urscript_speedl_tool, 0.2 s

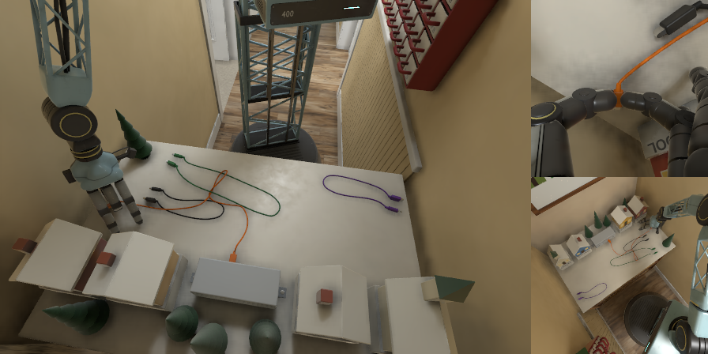R -424 652 328, -6 97 -24, 67 -14 -73, 4, tips 0 -16 158, 30 95 176, 0 11 160, -30 94 177. Base. Camera 676, 2 84 54, 100 -2 0

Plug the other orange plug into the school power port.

speedl(in_tool([-0.001, 0.004, -0.002, -0.02, 0.01, -0.09]), a=5)
rq_move(255)
set_thumb([0.000, 0.000, 0.000])
set_index([0.000, 0.010, -0.008])
set_middle([0.000, 0.000, 0.000])
set_ring([0.000, 0.017, -0.006])
set_base([0.000, 0.000, 0.00])
